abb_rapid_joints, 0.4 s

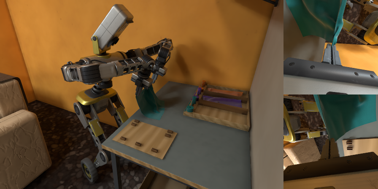R joints 104 9 -92 92 123 -94 -23, 326 28 889, -33 -3 -94, 90 28 -33, 2. L joints 126 68 -114 130 125 -94 -13, 258 233 888, -31 -10 -95, -90 -28 32, 2. Torso joints 258. Base. Camera 992 -586 1321, -65 63 -44, 70 72 -1
T_ROB_R: MoveAbsJ [103.6,9.1,-91.8,92.1,122.5,-93.8,-23.0], vmax, fine, tool0;
T_ROB_R: g_MoveTo 1.9;
T_ROB_L: MoveAbsJ [126.3,67.9,-113.6,130.0,125.1,-93.8,-12.9], vmax, fine, tool0;
T_ROB_L: g_MoveTo 2.0;
Set_torso [258.2];
Set_base [0.0,0.0,0.0];

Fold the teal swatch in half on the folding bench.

T_ROB_R: MoveAbsJ [101.6,10.7,-93.1,96.1,125.3,-93.0,-21.2], vmax, fine, tool0;
T_ROB_R: g_MoveTo 0.0;
T_ROB_L: MoveAbsJ [123.9,68.8,-115.0,133.4,126.7,-91.9,-11.2], vmax, fine, tool0;
T_ROB_L: g_MoveTo 0.0;
Set_torso [261.9];
